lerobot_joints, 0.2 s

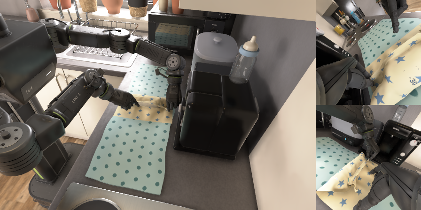R joints 87 30 -93 120 46 -69 100, 478 30 67, 0 35 -94, 100 8 3, 60, tips 13 -10 103, 13 88 104, 5 37 63, -9 33 56, -18 32 50. L joints 85 17 -88 40 120 -69 -67, 653 83 28, 0 0 -100, -13 99 0, 0, tips 12 -33 106, 14 -43 105, 5 -38 52, -9 -36 47, -18 -35 43. Torso joints 705. Camera 709 -511 615, -13 71 -69, 98 21 3
{"right_j1.pos": 87.4, "right_j2.pos": 30.5, "right_j3.pos": -92.9, "right_j4.pos": 120.4, "right_j5.pos": 45.6, "right_j6.pos": -69.2, "right_j7.pos": 100.5, "right_grip.pos": 74, "right_thumb_x.pos": 12.8, "right_thumb_y.pos": -10.2, "right_thumb_z.pos": 103.2, "right_index_x.pos": 12.6, "right_index_y.pos": 87.7, "right_index_z.pos": 104.2, "right_middle_x.pos": 5.0, "right_middle_y.pos": 36.5, "right_middle_z.pos": 62.6, "right_ring_x.pos": -8.6, "right_ring_y.pos": 33.5, "right_ring_z.pos": 56.1, "right_little_x.pos": -18.0, "right_little_y.pos": 32.3, "right_little_z.pos": 50.1, "left_j1.pos": 84.5, "left_j2.pos": 16.6, "left_j3.pos": -87.8, "left_j4.pos": 40.1, "left_j5.pos": 119.5, "left_j6.pos": -68.7, "left_j7.pos": -66.7, "left_grip.pos": 0, "left_thumb_x.pos": 11.9, "left_thumb_y.pos": -33.0, "left_thumb_z.pos": 105.6, "left_index_x.pos": 13.9, "left_index_y.pos": -43.3, "left_index_z.pos": 105.4, "left_middle_x.pos": 5.3, "left_middle_y.pos": -37.5, "left_middle_z.pos": 52.4, "left_ring_x.pos": -8.5, "left_ring_y.pos": -35.7, "left_ring_z.pos": 47.0, "left_little_x.pos": -18.3, "left_little_y.pos": -34.7, "left_little_z.pos": 42.8, "t1.pos": 705.4}

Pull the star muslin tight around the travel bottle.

{"right_j1.pos": 86.9, "right_j2.pos": 30.1, "right_j3.pos": -93.2, "right_j4.pos": 120.3, "right_j5.pos": 44.8, "right_j6.pos": -69.3, "right_j7.pos": 100.9, "right_grip.pos": 47, "right_thumb_x.pos": 12.8, "right_thumb_y.pos": 6.2, "right_thumb_z.pos": 104.4, "right_index_x.pos": 12.6, "right_index_y.pos": 75.0, "right_index_z.pos": 105.5, "right_middle_x.pos": 5.1, "right_middle_y.pos": 36.0, "right_middle_z.pos": 63.2, "right_ring_x.pos": -8.7, "right_ring_y.pos": 33.1, "right_ring_z.pos": 56.2, "right_little_x.pos": -18.2, "right_little_y.pos": 32.4, "right_little_z.pos": 49.8, "left_j1.pos": 84.5, "left_j2.pos": 16.6, "left_j3.pos": -87.8, "left_j4.pos": 40.1, "left_j5.pos": 119.5, "left_j6.pos": -68.7, "left_j7.pos": -66.7, "left_grip.pos": 0, "left_thumb_x.pos": 14.8, "left_thumb_y.pos": -56.2, "left_thumb_z.pos": 95.7, "left_index_x.pos": 17.8, "left_index_y.pos": -25.0, "left_index_z.pos": 96.6, "left_middle_x.pos": 5.3, "left_middle_y.pos": -37.5, "left_middle_z.pos": 52.3, "left_ring_x.pos": -9.0, "left_ring_y.pos": -35.1, "left_ring_z.pos": 47.5, "left_little_x.pos": -17.7, "left_little_y.pos": -33.9, "left_little_z.pos": 43.5, "t1.pos": 705.4}
